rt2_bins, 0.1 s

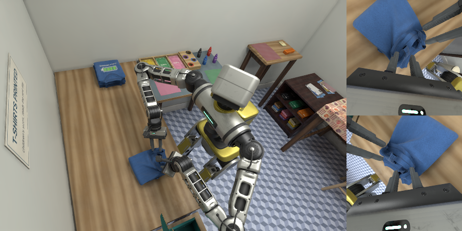R 315 -71 79, 7 47 -88, 77 -59 -25, 30. L 315 25 78, 5 -47 -88, -79 -56 26, 30. Base. Camera 609 357 1028, -40 -48 -78, -87 48 15

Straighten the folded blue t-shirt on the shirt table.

0 130 126 134 128 128 128 185 131 130 134 128 128 128 186 128 128 128
